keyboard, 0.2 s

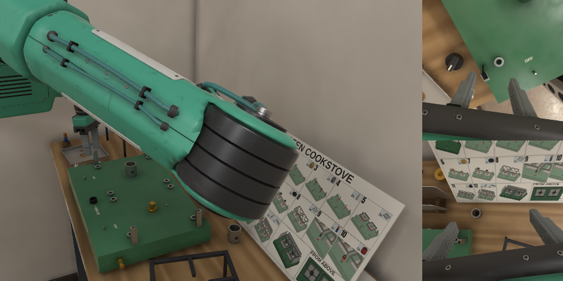R 78 440 784, 44 84 32, 59 0 -80, 110. L -376 591 1180, 8 99 -9, -16 -8 -98, 50. Base. Camera 717, 1 42 91, 100 -3 0

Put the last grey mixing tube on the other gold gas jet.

L> a27 w15 i1 q7 j2
